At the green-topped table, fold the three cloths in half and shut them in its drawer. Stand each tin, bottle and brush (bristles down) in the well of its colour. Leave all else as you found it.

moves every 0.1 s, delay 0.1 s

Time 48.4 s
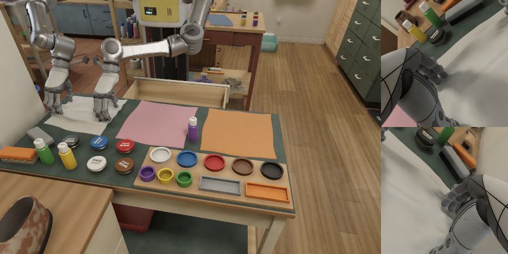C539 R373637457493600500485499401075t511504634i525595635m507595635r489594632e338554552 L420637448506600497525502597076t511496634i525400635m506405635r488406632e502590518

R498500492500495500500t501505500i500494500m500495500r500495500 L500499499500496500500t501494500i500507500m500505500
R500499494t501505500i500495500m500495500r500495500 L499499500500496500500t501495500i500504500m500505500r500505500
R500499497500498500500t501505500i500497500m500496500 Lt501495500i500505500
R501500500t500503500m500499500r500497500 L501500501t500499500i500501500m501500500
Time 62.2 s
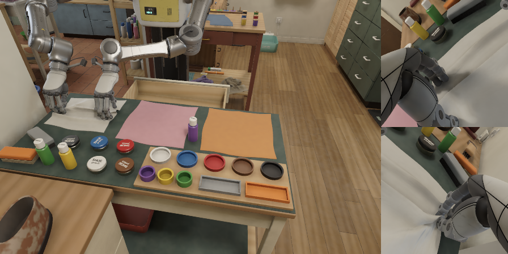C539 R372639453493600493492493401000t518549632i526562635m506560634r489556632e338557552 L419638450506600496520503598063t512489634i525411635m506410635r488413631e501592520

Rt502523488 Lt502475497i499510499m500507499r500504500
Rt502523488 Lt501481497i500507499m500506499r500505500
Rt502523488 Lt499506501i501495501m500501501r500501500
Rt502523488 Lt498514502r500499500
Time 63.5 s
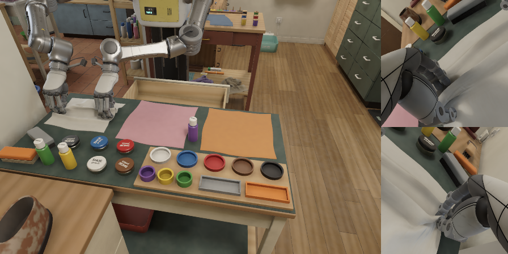C539 R372639453493600493492493401000t518549632i526562635m506560634r489556632e338557552 L419638450506600495520504598041t514476634i525419636m506420635r489419631e501592520

Rt502523488 Lt501486497i499508498m500504499r500504500
Rt502523488 Lt502477494i499512497m500507498
Rt502523488 Lt502479495r500502500
Rt502523488 Lt500488497i500505499m500504499r500503500
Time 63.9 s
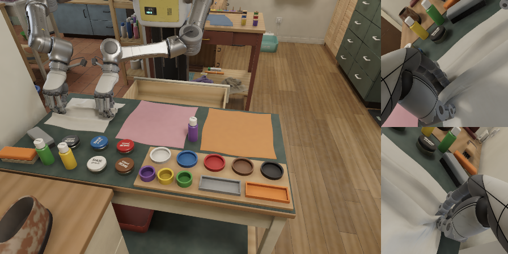C539 R372639453493600493492493401000t518549632i526562635m506560634r489556632e338557552 L419639450506600495520503598023t516466632i524428634m506424634r489425631e501593520

Rt502523489 Lt498501501i500502500m500502500r500504500
Rt502523489 Lt498507503i500500501m500501501r500504500
Rt502523488 Lt498508503i500499501r500503500
Rt502523488 Lt497514504i501496502m500499502r500498500
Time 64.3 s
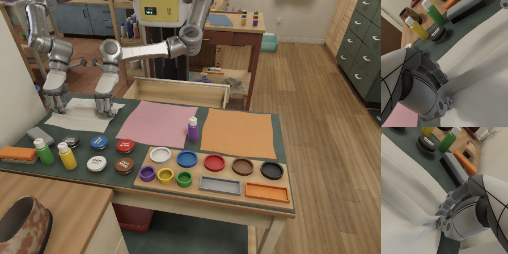C539 R372639453493600493492493401000t518549632i526562635m506560634r489556632e338557552 L419639450506600495520504598011t518456630i524431633m506428633r489428631e501593520

Rt502523488
Rt502523488 Lt499507502i501498501m500501500r500500499
Rt502523488 Lt499503501m500501500r500503500
Rt502523488 Lt500496499i500502499m500502499r500505500
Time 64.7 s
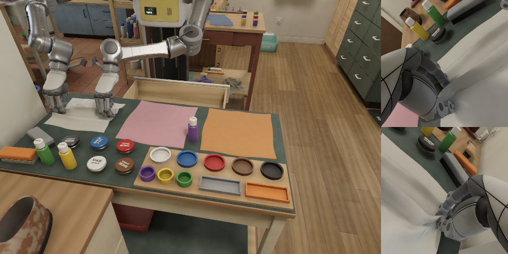C539 R372639453493600493492493401000t518549632i526562635m506560634r489556632e338557552 L419639450506600495520504598020t516464633i525429635m506427635r489428631e501593520

Rt502523488 Lt500491498i499505499m500503499
Rt502523488 Lt501484495i499509497m500505498
Rt502523488 Lt502478492i499512497m500506498
Rt502523488 Lt501481492i499512496m500506498r500501500
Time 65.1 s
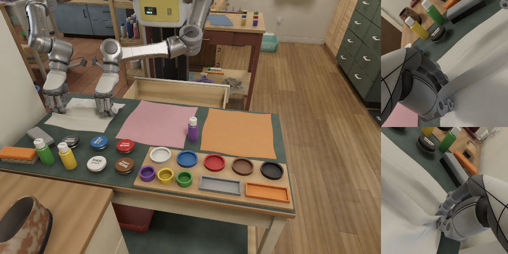C539 R372639453493600493492493401000t518549632i526562635m506560634r489556632e338557552 L419639450506600495520504598009t518457631i524433634m506431634r489433631e501593520

Rt502523488 Lt500487494i499511497m500505499r500502500
Rt502523488 Lt500486494i499511497m500504499r500503500
Rt502523488 Lt500486493i498512496m500504499
Rt502523488 Lt501485493i498513496m500505499r500503500
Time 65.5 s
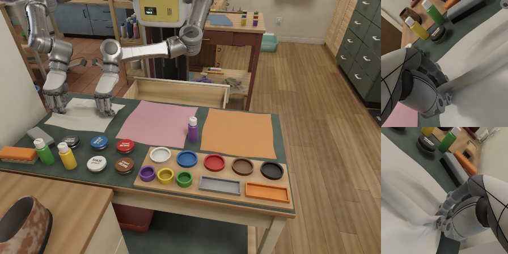C539 R372639453493600493492493401000t518549632i526562635m506560634r489556632e338557552 L419639450506600495520504598000t519450629i524436633m506436633r489435631e501593520

Rt502523488 Lt501484493
Rt502523488 Lt501484493
Rt502523488 Lt501483492i499514495m500505498r500502500
Rt502523488 Lt501483492i499515495
Rt502523488 Lt501483492
Rt502523488 Lt501483492r500501500
Rt502523488 Lt501482491m499506498
R501501501t502523488 L501501501t501482491r500501500
R501499501t502523488 L501499501t501482491
R501497501t502523488 L500497501t501482491i497515494
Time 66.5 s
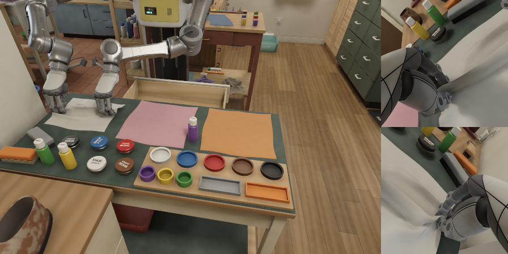C539 R372639453493600493492493401000t518549632i526562635m506560634r489556632e338557552 L419639450506600494520504598000t519450630i525437634m506438634r489440631e501593520

R501494501t502523488 L500493501t501482491
R501490502t502523488 L501490502t501482491
R502487502t502523488 L502488501t501482491
R502487502t502523488 L502488501t501482491
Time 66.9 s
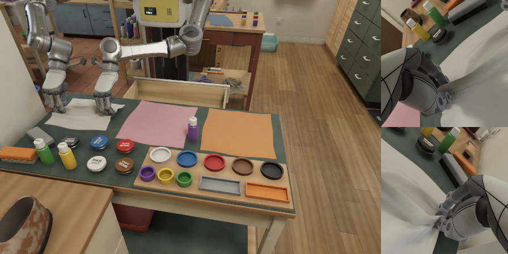C539 R372637453493600494492493401000t518549632i527562635m506560634r489556632e338555553 L419637449506600495520504598000t519450630i524437634m506439633r489440631e501592519

R502487502t502523488 L501488501t501482491e498491497
R501487502t502523488 L501488501t501482491
R501487503t502523488 L502487501t501482491
R502487504t502523488 L502487502t501482491
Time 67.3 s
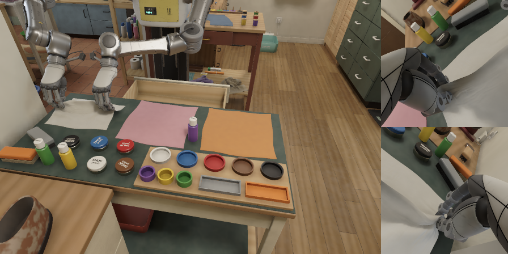C539 R373632454493600493492493401000t518549632i527562635m506559634r489556632e337552554 L419632450506600495520504598000t519450630i524437634m506439633r489440631e502589518

R502485505t502523488 L502485502t501482491
R502482506501501500500t502523488 L502483503t501482491
R503480507501502499500t502523488 L502481504500500501500t501482491
R504479507500502499500t502523488 L503479504t501482491
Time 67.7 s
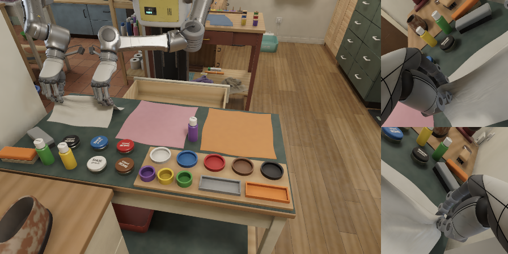C539 R373626456493600494492493401000t518549632i527562635m506559634r489556632e335549555 L420626450506600495520504598000t519450630i524437634m506439633r489440631e502587517

R503479508500502499500t502523488 L503479504500500501500t501482491
R503479508501502499500t502523488 L503479505500500501500t501482491
R503479508501502499500t502523488 L503479506500501501500t501482491
R503481508t502523488 L503480505500501501500t501482491
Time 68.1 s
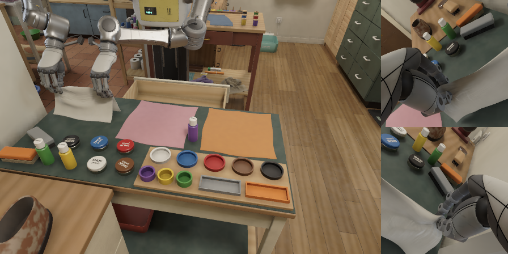C539 R374618458494600494488494401000t518549632i527562635m506559634r489556632e333544557 L420618452504600495520504598000t519450630i524437634m506439633r489440631e504584516

R503482507501501499500t502523488 L503482504t501482491e503491497
R502485506t502523488 L503485503500500501500t501482491e503491497
R502489505t502523488 L502489503t501482491
R502493503500501500500t502523488 L502493502t501482491
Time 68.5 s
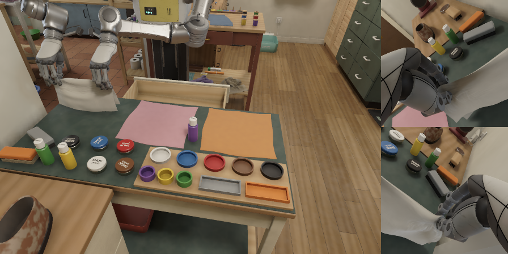C539 R374610461496600495487495401000t518549632i527562635m506559634r489556632e332540559 L421611453503600494521505598000t519450630i524437634m506439633r489440631e506581514

R502496502t502523488 L501496502t501482491
Rt502523488 L501498501t501482491
Rt502523488 Lt501482491
Rt502523488 Lt501482491
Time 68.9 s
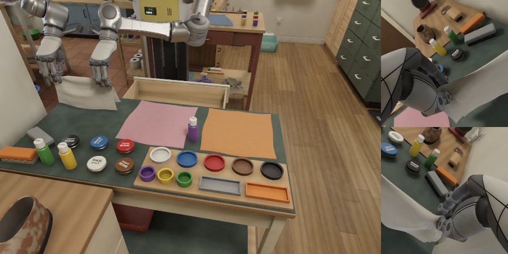C539 R375609462496600495486495401000t518549632i527562635m506559634r489556632e332540560 L421609453503600494521505598000t519450630i524437634m506439633r489440631e506580514

Rt502523488 Lt501482491
Rt502523488 Lt501482491
Rt502523488 Lt501482491
Rt502523488 Lt501482491
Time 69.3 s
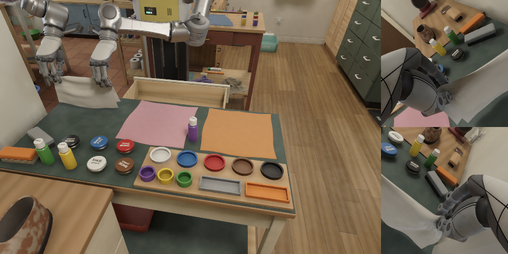C539 R375609462496600495486495401000t518549632i527562635m506559634r489556632e332540560 L421609453503600494521505598000t519450630i524437634m506439633r489440631e506580514

Rt502523488 Lt501482491
Rt502523488 Lt501482491
Rt502523488 Lt501482491
Rt502523488 Lt501482491
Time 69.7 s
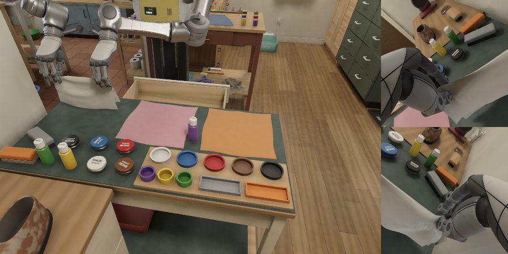C539 R375609462496600495486495401000t518549632i527562635m506559634r489556632e332540560 L421609453503600494521505598000t519450630i524437634m506439633r489440631e506580514

Rt502523488 Lt501482491
Rt502523488 Lt501482491
Rt502523488 Lt501482491
Rt502523488 Lt501482491
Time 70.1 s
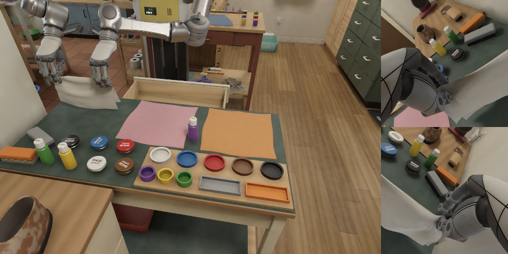C539 R375609462496600495486495401000t518549632i527562635m506559634r489556632e332540560 L421609453503600494521505598000t519450630i524437634m506439633r489440631e506580514

Rt502523488 Lt501482491
Rt502523488 Lt501482491
Rt502523488 Lt501482491
Rt502523488 Lt501482491
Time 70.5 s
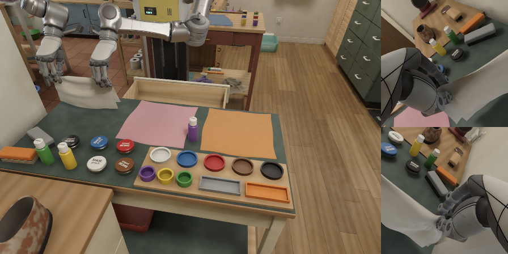C539 R375609462496600495486495401000t518549632i527562635m506559634r489556632e332540560 L421609453503600494521505598000t519450630i524437634m506439633r489440631e506580514

Rt502523488 Lt501482491
Rt502523488 Lt501482491
Rt502523488 Lt501482491
Rt502523488 Lt501482491
Rt502523488 Lt501482491
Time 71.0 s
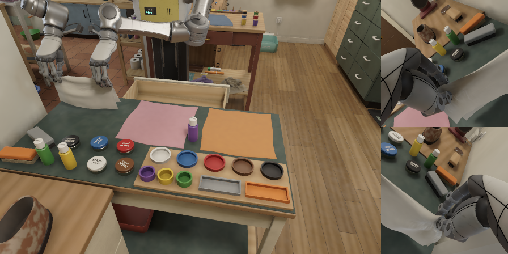C539 R375609462496600495486495401000t518549632i527562635m506559634r489556632e332540560 L421609453503600494521505598000t519450630i524437634m506439633r489440631e506580514

Rt502523488 Lt501482491
Rt502523488 L502499502t501482491
R504498505t502523488 L505499506t501482491
R508498510t502523488 L508498510t501482491
R513497516t502523488 L513497515t501482491
R517497521t502523488e500492502 L517496520t501482491
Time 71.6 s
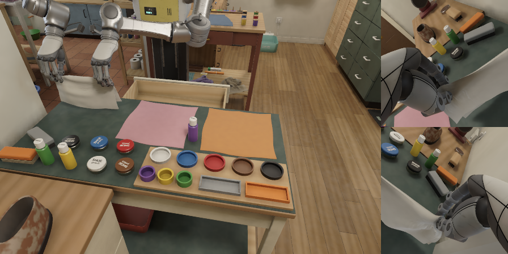C539 R376609464496600495486495401000t518549632i527562635m506559634r489556632e332539560 L422609455503600494521505598000t519450630i524437634m506439633r489440631e508581514

R521497525501500500500t502523488e500492502 L520497525t501482491
R523497528t502523488 L523497528501500500500t501482491
R525497528t502523488 L525498528t501482491
R527498527501500500500t502523488 L527499527t501482491
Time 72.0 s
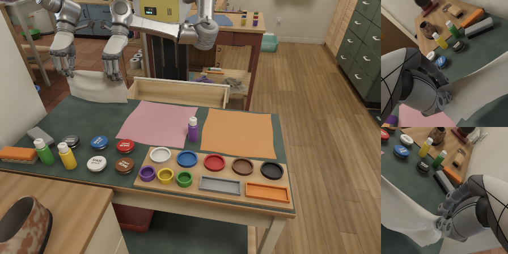C539 R384608473496600495486495401000t518549632i527562635m506559634r489556632e331536562 L430608465502600494521506598000t519450630i524437634m506439633r489440631e518585515

R530500524t502523488 L530501524t501482491
R534502520502500500500t502523488 L533502521502500499500t501482491e530506505
R538505516t502523488 L538504516t501482491e535506507
R541507512t502523488 L541507512t501482491e537507509
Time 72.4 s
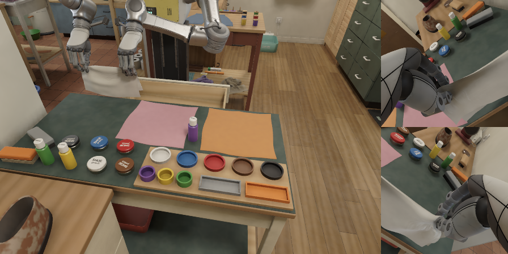C539 R396608483496600496486496401000t518549632i527562635m506559634r489556632e333534560 L442608475502600494521505598000t519450630i524437634m506439633r489440631e530589517

R542508508t502523488 L543509508t501482491e539508512
R543509506t502523488 L543509505t501482491e540507514
R542509504t502523488 L543509504t501482491e540505516
R541510504t502523488 L541511504t501482491e539505517
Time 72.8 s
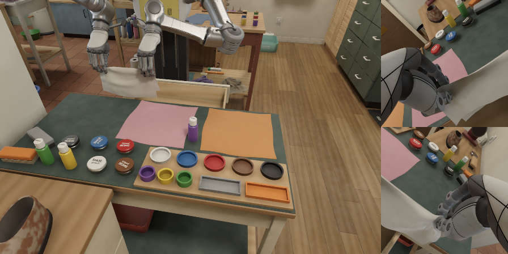C539 R411611487496600497486497401000t518549632i527562635m506559634r489556632e343536550 L457611479503600495521504598000t519450630i524437634m506439633r489440631e546592522

R537514503t502523488 L537514503t501482491e535506518
R531518502t502523488 L531518502t501482491e529507518
R522521501t502523488 L522521501t501482491e521508516
R513523501t502523488 L513523500t501482491e513510513
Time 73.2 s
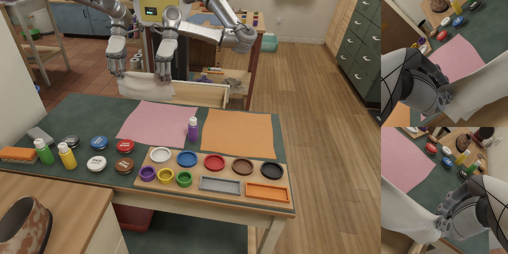C539 R429618488496600498486497401000t518549632i527562635m506559634r489556632e356540541 L475618480503600496521504598000t519450630i524437634m506439633r489440631e561595530

R507525500t502523488 L507525500t501482491e508512511
R504526499t502523488 L504526499t501482491e504512509
R503525500t502523488 L503525500t501482491
R502525502t502523488 L502525501t501482491
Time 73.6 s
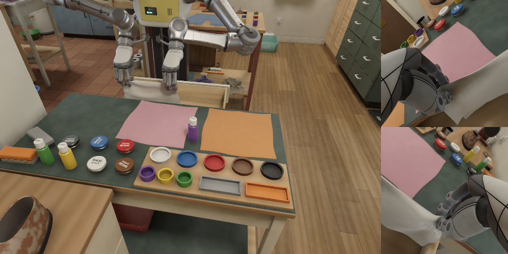C539 R433629487496600498486497401000t518549632i527562635m506559634r489556632e360547538 L480629479503600496521503598000t519450630i524437634m506439633r489440631e566599535

R502521504t502523488 L502522503t501482491
R502518506t502523488 L502518506t501482491
R501515508t502523488 L501515508t501482491
R500514509t502523488 L501514510t501482491
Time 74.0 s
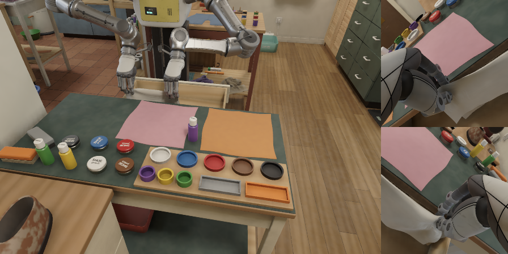C539 R434638488496600498486497401000t518549632i527562635m506559634r489556632e362554536 L481638480503600496521503598000t519450630i524437634m506439633r489440631e567604539

R501513510t502523488 L501513511t501482491
R502513511t502523488 L501513511t501482491
R502513512t502523488 L501512511t501482491
R501512511t502523488 L502512511t501482491
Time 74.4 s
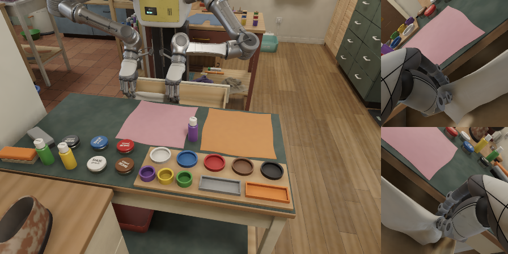C539 R435644492496600497486497401000t518549632i527562635m506559634r489556632e363558536 L481644484503600496521504598000t519450630i524437634m506439633r489440631e568608542

R501511511499500500500t502523488 L502511511t501482491
R501510511t502523488 L501511511499500500500t501482491
R501510511t502523488 L501510510t501482491e503505506
R501510510t502523488 L501510510t501482491m500505498e503504506
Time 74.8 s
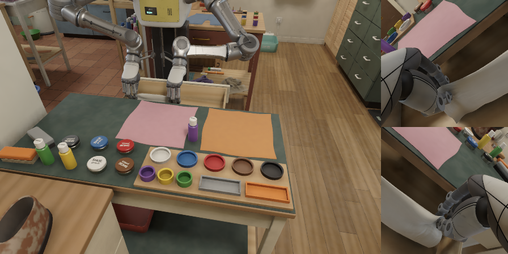C539 R436650497496600497486496401000t518549632i527562635m506559634r489556632e364561536 L482650488503600495521504598000t519450630i524437634m506439633r489440631e569611546

R502510511499500500500t502523488 L502510511t501482491e503505507
R502510511t502523488 L502510511t501482491i498516494r500501500e503506508
R502510512t502523488 L502510511499500500500t501482491e503506508
R501510511t502523488 L501509511t501482491
